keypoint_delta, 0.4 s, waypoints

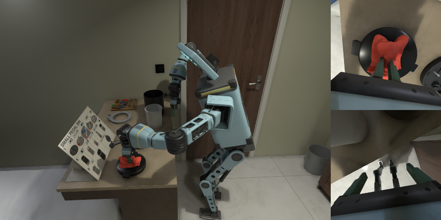R 40 790 1354, 0 100 0, 25 0 97, 110. L -250 828 860, 0 100 0, 0 0 100, 13. Base. Camera 1773, -2 50 87, 100 5 0

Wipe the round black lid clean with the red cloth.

R499500500500501499500501499 L493504504501500496501500505 B500500500
